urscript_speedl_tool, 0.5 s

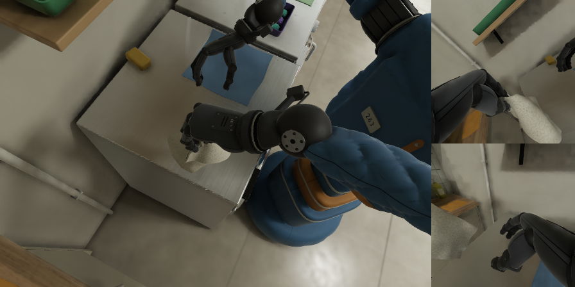R 47 578 428, -8 79 -61, -99 2 15, 57, tips 17 10 124, 27 83 125, 6 84 124, -16 84 121. L 15 465 215, -20 98 7, 92 21 -33, 0, tips 17 -36 125, 24 -54 126, 6 -51 125, -13 -47 121. Camera 1618, 9 92 39, 100 -9 0

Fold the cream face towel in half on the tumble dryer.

speedl(in_tool([0.036, 0.025, 0.065, 0.41, 0.24, -0.37]), a=5) # right
rq_move(102) # right
set_thumb([0.000, 0.000, 0.000]) # right
set_index([0.000, 0.000, 0.000]) # right
set_middle([0.000, 0.000, 0.000]) # right
set_ring([0.000, 0.000, 0.000]) # right
speedl(in_tool([0.010, 0.071, -0.002, -0.01, 0.03, 0.12]), a=5) # left
rq_move(255) # left
set_thumb([0.000, 0.000, 0.000]) # left
set_index([0.000, 0.000, 0.000]) # left
set_middle([0.000, 0.000, 0.000]) # left
set_ring([0.000, 0.000, 0.000]) # left
